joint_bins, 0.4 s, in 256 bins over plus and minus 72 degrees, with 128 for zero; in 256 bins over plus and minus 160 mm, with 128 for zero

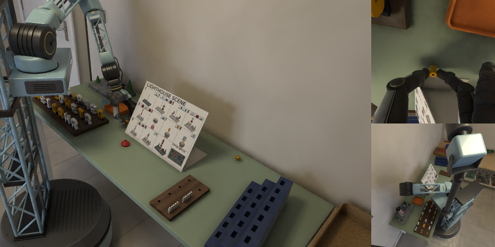R joints -72 68 -36 139 -35 -23 48, 427 132 39, 25 -24 -94, 76 65 3, 14, tips 0 -20 176, 30 117 164, 0 17 178, -30 119 162. Torso joints 640. Base. Camera 331 -1312 951, 24 81 -54, 97 -24 8

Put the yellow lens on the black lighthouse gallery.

120 109 127 130 115 143 133 0 128 129 128 128 120 134 128 128 128 128 120 133 128 128 128 128
